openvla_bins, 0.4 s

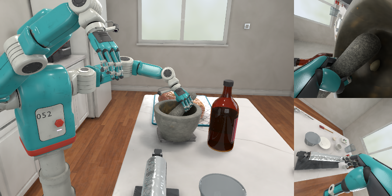R -83 -60 513, 0 93 36, 63 28 -72, 63, tips 10 -8 81, 14 69 82, 3 70 83, -8 70 80, -19 69 68. L 161 47 949, 36 87 35, -32 -24 92, 11, tips 11 -21 80, 14 -46 81, 3 -39 81, -8 -36 77, -18 -45 71. Camera 500, 0 -93 -36

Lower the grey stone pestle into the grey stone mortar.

128 128 128 128 128 128 255 128 128 128 128 128 128 128 128 128 128 128 128 128 128 128 129 133 130 128 128 128 0 128 128 128 128 128 128 128 128 128 128 128 128 128 128 128
